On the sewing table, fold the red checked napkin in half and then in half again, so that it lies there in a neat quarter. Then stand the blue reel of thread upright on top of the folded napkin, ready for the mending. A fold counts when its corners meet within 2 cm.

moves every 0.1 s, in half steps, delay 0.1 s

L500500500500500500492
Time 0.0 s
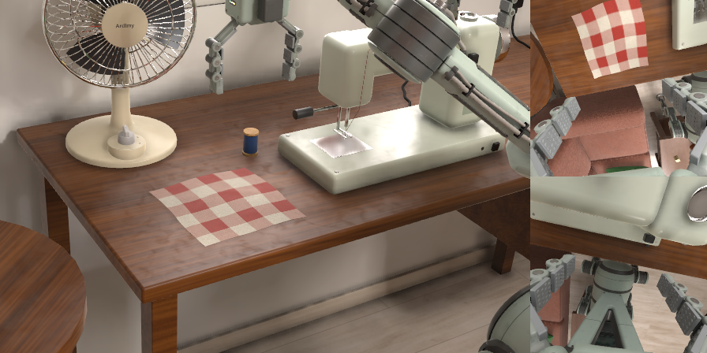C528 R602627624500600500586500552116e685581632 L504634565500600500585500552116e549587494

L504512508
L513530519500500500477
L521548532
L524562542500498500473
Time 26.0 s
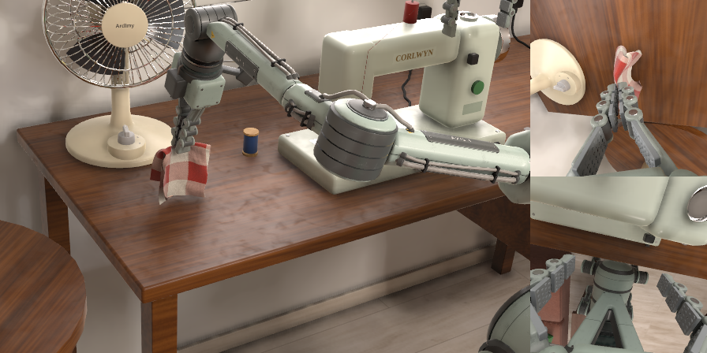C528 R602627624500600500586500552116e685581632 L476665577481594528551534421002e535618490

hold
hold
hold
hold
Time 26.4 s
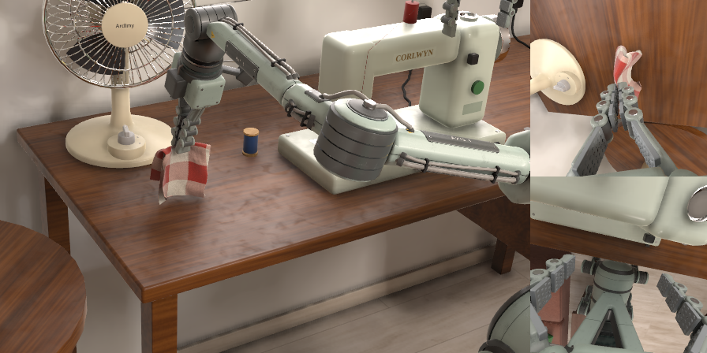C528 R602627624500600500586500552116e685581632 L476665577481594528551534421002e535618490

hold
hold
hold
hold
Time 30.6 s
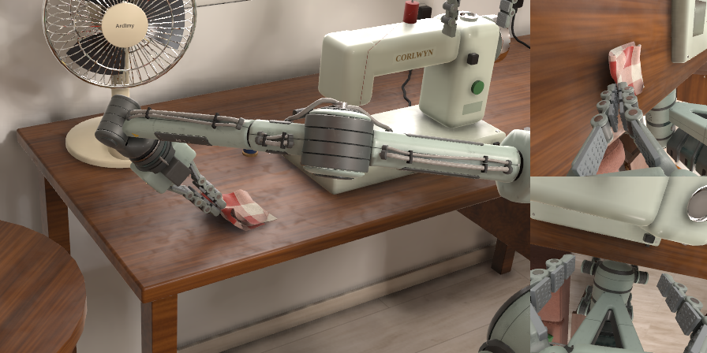C528 R602627624500600500586500552116e685581632 L489686560556574537561433542002e531626502

L487508493
L490496493499498502518
L489488492499500504500
L485486489497500508514
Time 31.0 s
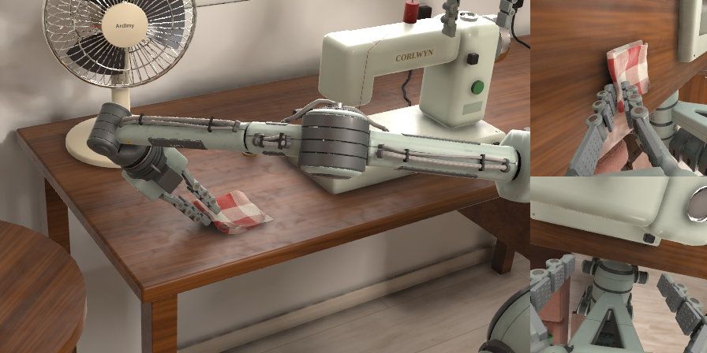C528 R602627624500600500586500552116e685581632 L486686559555575537562434542020e530627504

L479482488489500515500
L477472484485500521503
L484460488482500524500
L490456493481500526500
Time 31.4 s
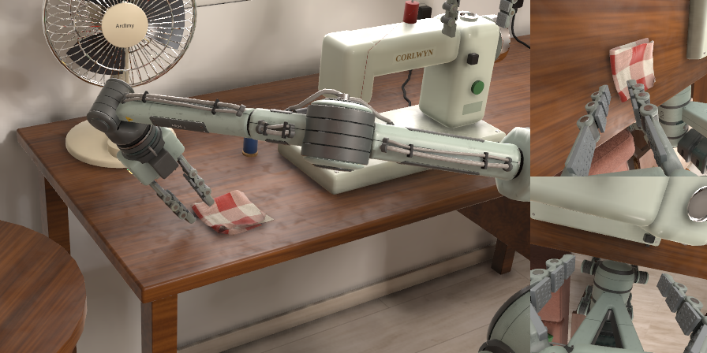C528 R602627624500600500586500552116e685581632 L482680556543585529571448548028e532621501

L497470498488500516500
hold
L500502500500500500500
hold
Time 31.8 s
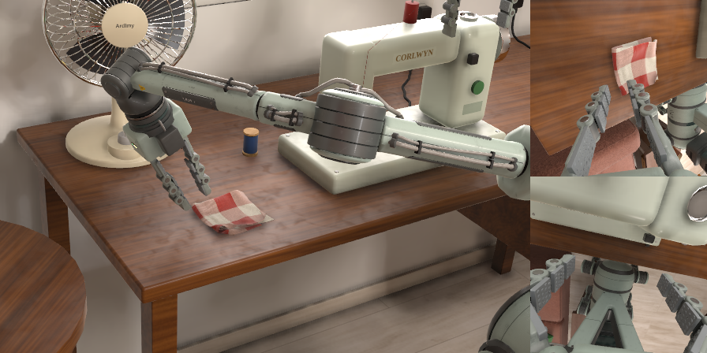C528 R602627624500600500586500552116e685581632 L481677555536590525574456551028e533618498

hold
hold
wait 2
L500500503
hold
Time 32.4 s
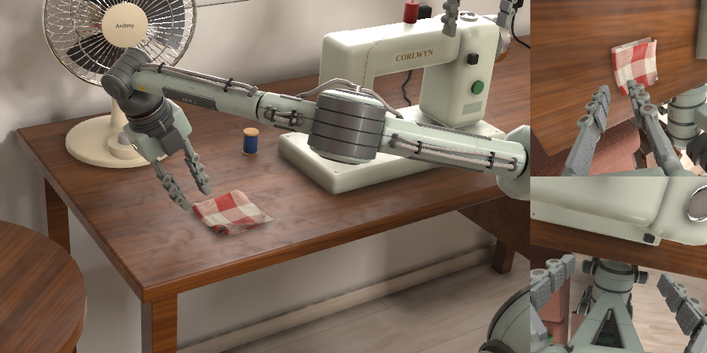C528 R602627624500600500586500552116e685581632 L482676556536590525574456551028e533618498

L500500500
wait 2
L529498514492500511493
L559496531485500521485
L575494540483500527500
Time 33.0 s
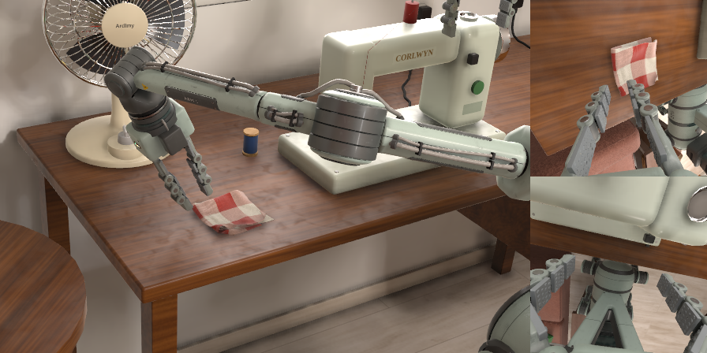C528 R602627624500600500586500552116e685581632 L486676558531593521577462552028e535617492

L575504537482500529479
L564526531481500526500
L548548525482500524487
L527558514485500521500
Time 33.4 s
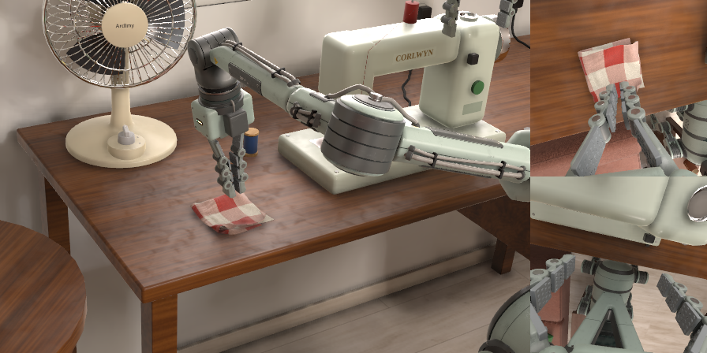C528 R602627624500600500586500552116e685581632 L501680566510599507582488556003e537614488

L510552503488500516500
L519532494494500508500e497514493
L535512493e501520478
L541502491e503520475
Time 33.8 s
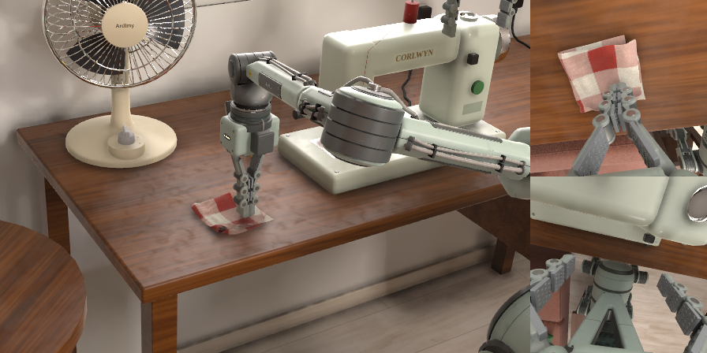C528 R602627624500600500586500552116e685581632 L505689566500600500582500557000e537614489

L543504492
L543506492
L540502492
L532492493
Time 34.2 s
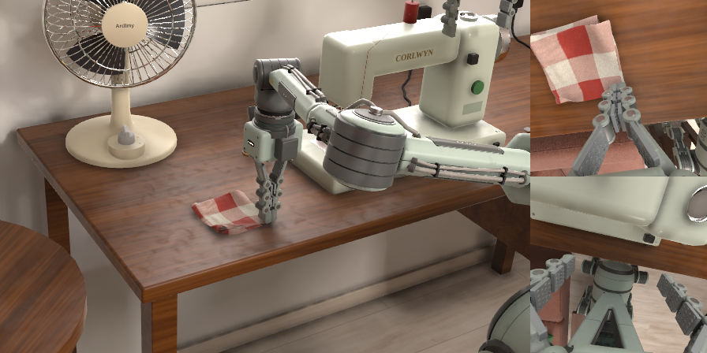C528 R602627624500600500586500552116e685581632 L515690564500600500582500557000e538620482

L522482496500500500512
L509464504
L496452512498500499522
L479456522
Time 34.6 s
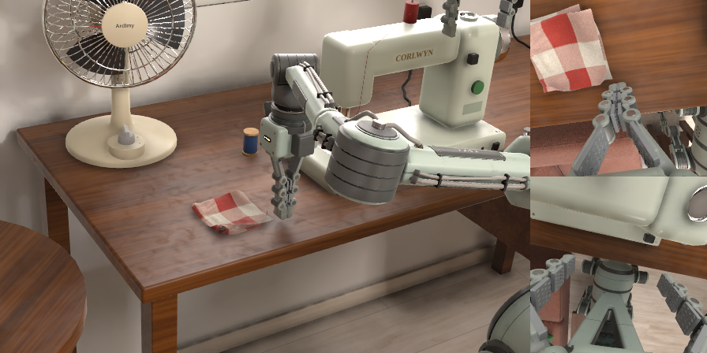C528 R602627624500600500586500552116e685581632 L519684564499600501582500557000e538617482

L468468531500500500528
L466482530
L471490523
L483496513
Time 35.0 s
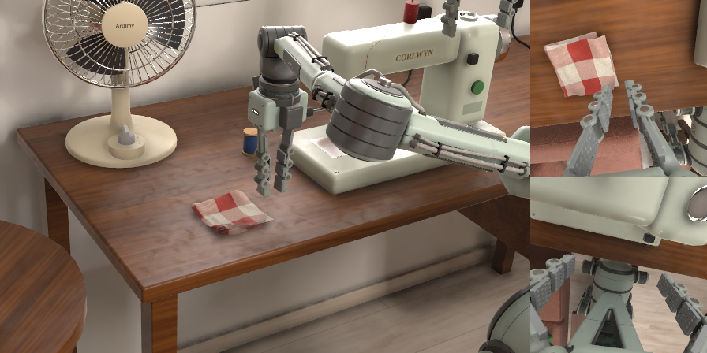C528 R602627624500600500586500552116e685581632 L513678570500600500582500557028e538609490

hold
hold
hold
hold
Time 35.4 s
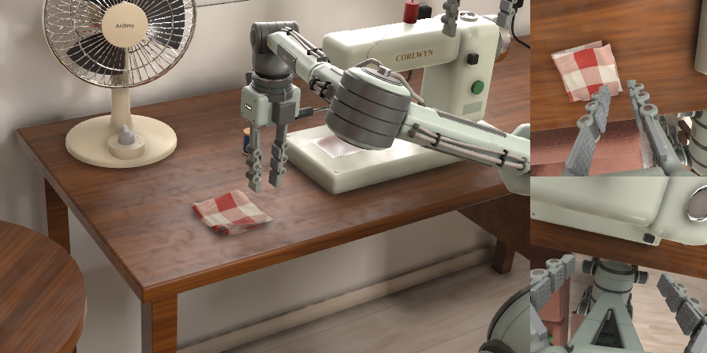C528 R602627624500600500586500552116e685581632 L511677571500600500582500557028e538608491

L471500486500500500503
L440498474500500500504
L427498467
L427500467500500500507
